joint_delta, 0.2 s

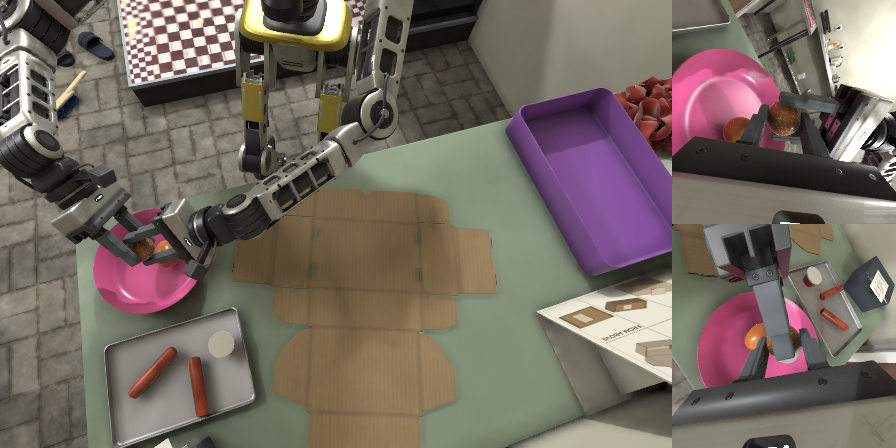R joints 69 39 -65 77 91 -56 -78, 616 -140 888, 41 58 -70, 83 7 55, 43. L joints 64 4 -62 52 105 -37 -1, 615 -134 890, 31 -89 -35, -45 -45 77, 42. Torso joints 329. Base. Camera 743 202 1498, -35 -1 -94, -15 99 4

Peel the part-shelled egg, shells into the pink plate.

R499501500490499496492495 L499505501507501498500493 B500500500
